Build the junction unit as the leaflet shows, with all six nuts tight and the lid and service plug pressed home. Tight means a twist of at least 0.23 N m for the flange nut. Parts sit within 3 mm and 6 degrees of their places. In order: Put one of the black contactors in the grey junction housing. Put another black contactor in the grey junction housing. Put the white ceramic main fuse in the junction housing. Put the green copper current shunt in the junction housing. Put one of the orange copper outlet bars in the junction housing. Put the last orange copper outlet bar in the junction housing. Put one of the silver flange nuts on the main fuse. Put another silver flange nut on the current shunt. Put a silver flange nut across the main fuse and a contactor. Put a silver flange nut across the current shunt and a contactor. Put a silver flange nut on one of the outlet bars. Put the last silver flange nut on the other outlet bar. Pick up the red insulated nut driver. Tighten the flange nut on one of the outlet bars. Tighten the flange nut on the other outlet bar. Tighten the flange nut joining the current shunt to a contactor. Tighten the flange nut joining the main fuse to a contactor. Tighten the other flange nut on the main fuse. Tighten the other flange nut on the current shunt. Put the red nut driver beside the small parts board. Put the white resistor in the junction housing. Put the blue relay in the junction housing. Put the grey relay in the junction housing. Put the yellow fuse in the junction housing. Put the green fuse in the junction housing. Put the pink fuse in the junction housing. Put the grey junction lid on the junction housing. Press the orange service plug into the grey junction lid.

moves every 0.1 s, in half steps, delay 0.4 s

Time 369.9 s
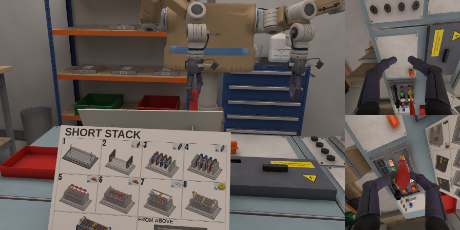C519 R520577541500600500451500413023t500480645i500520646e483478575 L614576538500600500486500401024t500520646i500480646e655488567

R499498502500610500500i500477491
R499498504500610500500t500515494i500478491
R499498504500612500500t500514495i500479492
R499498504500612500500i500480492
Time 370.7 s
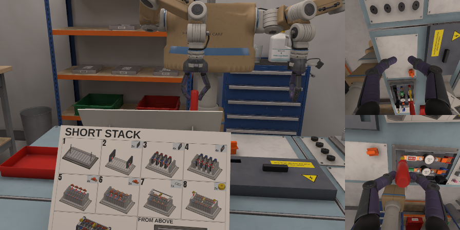C519 R520577541500600500404500530024t500480645i500520646e479486571 L614576538500600500486500401024t500520646i500480646e655488567

R499498504500612500500e506502499
R499498504500612500500e506502499
R497498503500610500500
R497498503500610500500e503504500
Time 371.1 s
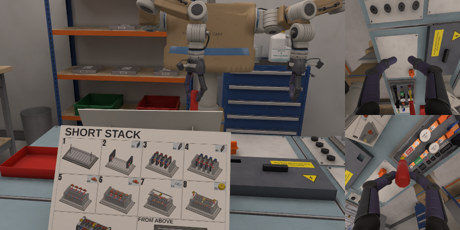C519 R520577541500600500458500591024t500480645i500520646e478489570 L614576538500600500486500401024t500520646i500480646e655489567

R497498503500612500500e506496502
R497498503500610500500e504500501
R497498503500612500500e503502500
R497498503500610500500e504504498
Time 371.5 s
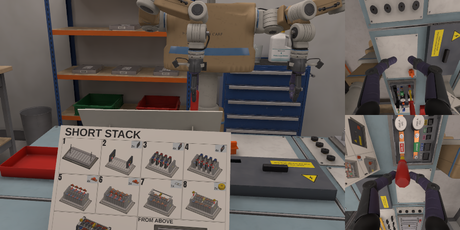C519 R520577541500600501538499592024t500480645i500520646e478490570 L614576538500600500486500401024t500520646i500480646e655489567

R499498504500604500500e506502499
R499498504500566500500
hold
R497498503
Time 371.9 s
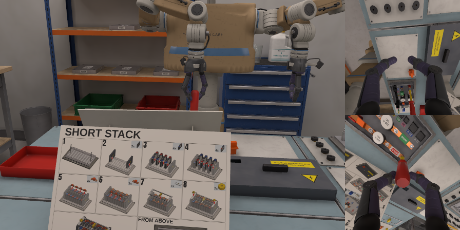C519 R520577541500600500594500534024t500480645i500520646e478489570 L614576538500600500486500401024t500520646i500480646e655488567

hold
Rt500510497i500486495
Rt500503499i500495499
Rt500499500i500501500
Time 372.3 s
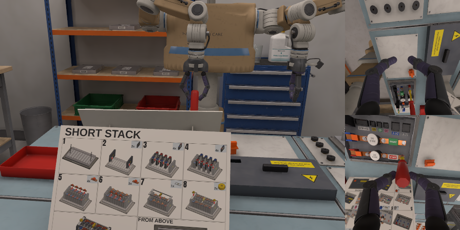C519 R520577541500600500600500495024t500480645i500520646e478489570 L614576538500600500486500401024t500520646i500480646e655489567

Rt500497500i500503500
Rt500496500i500504500
hold
Rt500497500i500503500
hold
R497496503500498500500t500498500i500502500
R497496503500486500500
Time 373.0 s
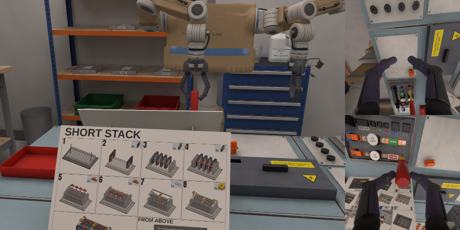C519 R520577541500600501600500496031t500476646i500524646e478489570 L614576538500600500486500401024t500520646i500480646e655489567

R497498503498466499500
R497498503498432499500
R496498505500404500500
R499498504500392500500
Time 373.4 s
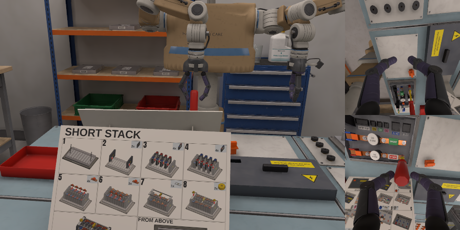C519 R520577541500600501600500500037t500473646i500526646e478489570 L614576538500600500486500401024t500520646i500480646e655489567

R497498503500388500500e517474511
R497496503500386500500
R497496503500388500500
R497496503498390499500
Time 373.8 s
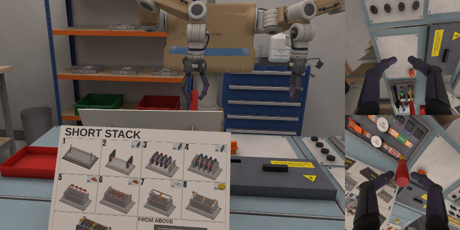C519 R520577541500600500581500559037t500473646i500527646e479486571 L614576538500600500486500401024t500520646i500480646e655489567

R497498503498390499500e506496502
R497498503500390500500e503504500
R497498503500388500500e503508497
R497496503500390500500e501504498
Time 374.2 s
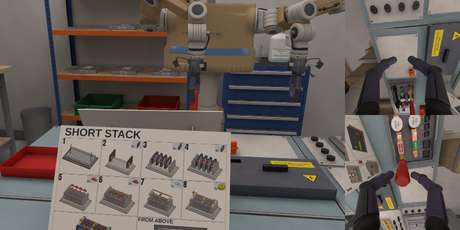C519 R520577541500600500509500600037t500473646i500527646e482480574 L614576538500600500486500401024t500520646i500480646e655489567

R497496503500388500500e503502500
R497498503500388500500e503502500
R499498504500388500500e503502500
R499498504498386499500
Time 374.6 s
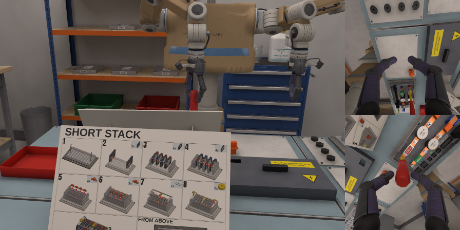C519 R520577541500600500440500580037t500473646i500527646e482481574 L614576538500600500486500401024t500520646i500480646e655489567

R497498503498388499500e503500500
R497498503500386500500e501508496
R496498502500396500500e503508497
R499498502500436500500
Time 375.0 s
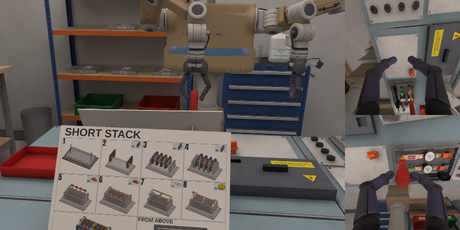C519 R520577541500600500400500499037t500473646i500527646e482480574 L614576538500600500486500401024t500520646i500480646e655489567

R497496503500478500500
hold
R497498503
Rt500505500i500495500
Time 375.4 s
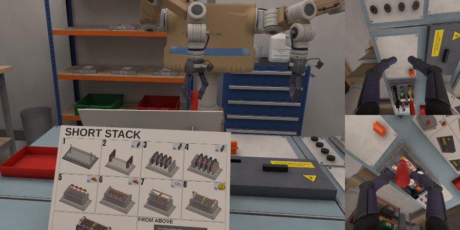C519 R520577541500600500424500435037t500473646i500527646e482480574 L614576538500600500486500401024t500520646i500480646e655489567

Rt500502500i500497500
Rt500512497i500482495
Rt500504500i500496500
Rt500500501i500501501
Rt500510497i500486495
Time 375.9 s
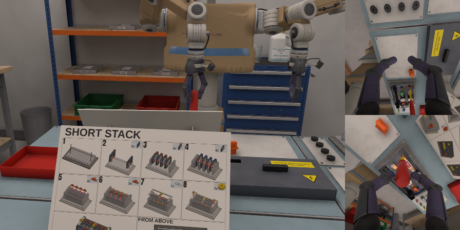C519 R520577541500600500425500434034t500475646i500525646e482480574 L614576538500600500486500401024t500520646i500480646e655489567

Rt500522490i500468484
Rt500530485i500458475
R499496504500502500500
R499496504500512500500i500459476
R497496503500522500500
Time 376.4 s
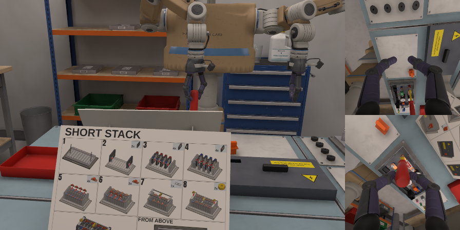C519 R520577541500600500425500434025t500479646i500520646e482480574 L614576538500600500486500401024t500520646i500480646e655489567

R497496503500530500500
R497498503498534499500
R497498503498522499500
R499496504500508500500
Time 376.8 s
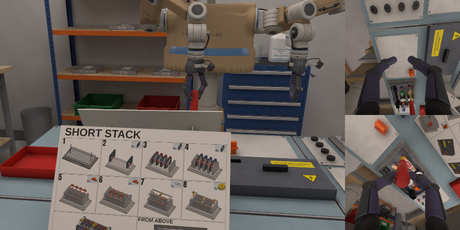C519 R520577541500600500420500440023t500480645i500519645e482480574 L614576538500600500486500401024t500520646i500480646e655489567

hold
hold
hold
hold
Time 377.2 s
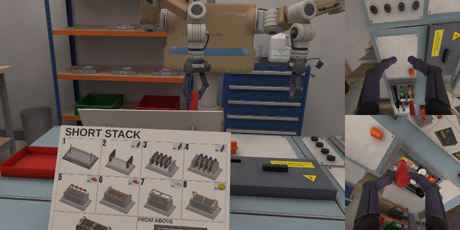C519 R520577541500600500411500454023t500480645i500519645e481481574 L614576538500600500486500401024t500520646i500480646e655489567

R497498503500538500500
R497498503500576500500
R497498503500588500500
R497496503500586500500
R499498504498584499500
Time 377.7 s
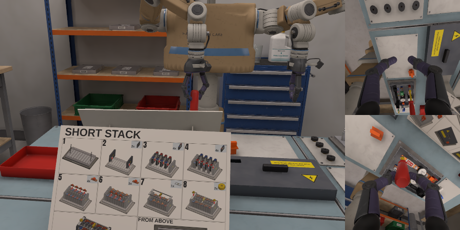C519 R520577541500600500410500457023t500480645i500519645e481482573 L614576538500600500486500401024t500520646i500480646e655489567

R499498504498584499500
R499496504500580500500
R497496503500576500500
R497498503500572500500
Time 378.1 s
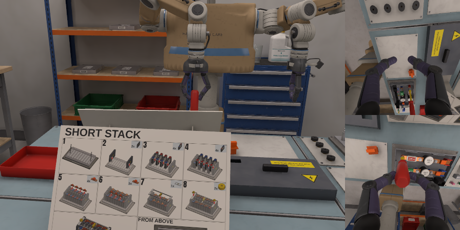C519 R520577541500600500401500512023t500480645i500519645e479485572 L614576538500600500486500401024t500520646i500480646e655489567

R499498504500566500500e504504498
R500496503500560500500
R500496503500552500500
R497498503500534500500
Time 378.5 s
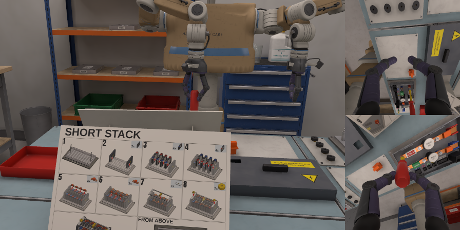C519 R520577541500600500428500569023t500480645i500519645e478489570 L614576538500600500486500401024t500520646i500480646e655489567

R497498503
hold
hold
R499496502498474499500
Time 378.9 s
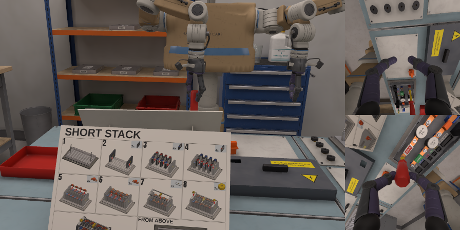C519 R520577541500600500458500591023t500480645i500519645e478490570 L614576538500600500486500401024t500520646i500480646e655488567

R499496502498448499500
R497490503500462500500
R497484503500486500500
R497480503
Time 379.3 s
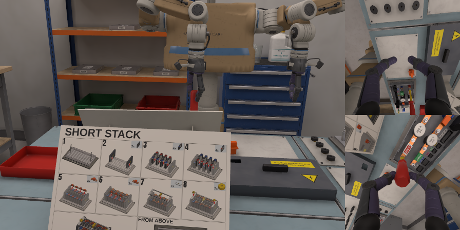C519 R520577541500600500452500588023t500480645i500519645e478489570 L614576538500600500486500401024t500520646i500480646e655488567

R497478503
R496482505
hold
hold
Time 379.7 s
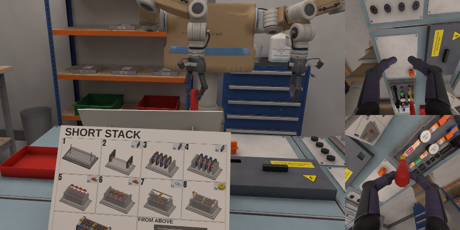C519 R520575541500600500437500578023t500480645i500519645e478487571 L614576538500600500486500401024t500520646i500480646e655488567

hold
R499484507500492500500
R499470510500478500500
R500472518500452500500
R498486527500430500500e500472513
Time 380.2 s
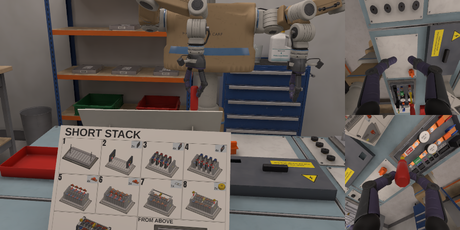C519 R520573541500600500437500578023t500480645i500519645e478486571 L614576538500600500486500401024t500520646i500480646e655488567

R499494533500414500500
R499496536502406501500
R501496537503402500500
R499496536501402498500
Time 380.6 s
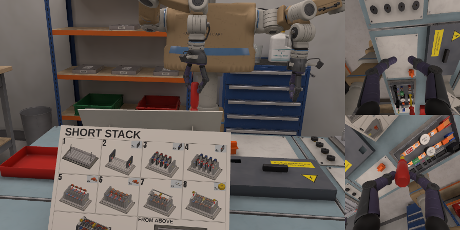C519 R520569543500600500419500559023t500480645i500519645e477480574 L614576538500600500486500401024t500520646i500480646e655489567

R500496534500406500500
R500496534500408500500
R500500528501420498500
R498506522501440498500
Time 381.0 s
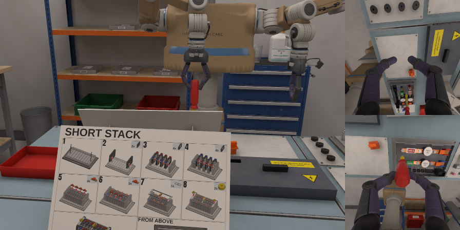C519 R521569549499600500400499501023t500480645i500519645e477476576 L614576538500600500486500401024t500520646i500480646e655489567

R498514514500466500500
R499520507500486500500
R497514503
hold
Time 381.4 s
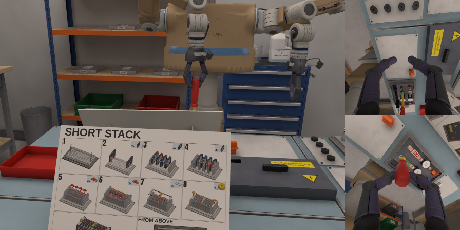C519 R521569556500600500424500435023t500480645i500519645e477472578 L614576538500600500486500401024t500520646i500480646e655489567

hold
R499496504
hold
hold
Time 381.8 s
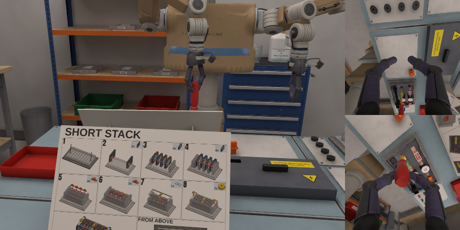C519 R521573557500600500432500427023t500480645i500519645e477474577 L614576538500600500486500401024t500520646i500480646e655489567

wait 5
R497498503500506500500
R499500502500512500500
R499502502
R497502503
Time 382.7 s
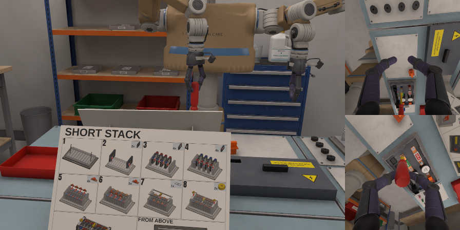C519 R521573557500600500432500427023t500480645i500519645e477474577 L614576538500600500486500401024t500520646i500480646e655489567

R497504503
R497504503
R499502504
hold
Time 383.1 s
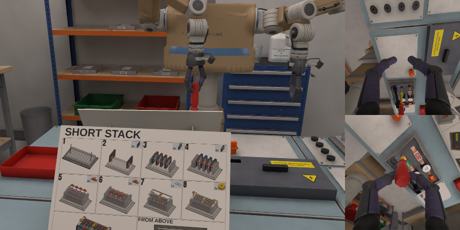C519 R521574557500600500428500431023t500480645i500519645e477475577 L614576538500600500486500401024t500520646i500480646e655489567

hold
hold
R496500502500506500500t500526488i500463481
R496502502500520500500t500523489i500466483
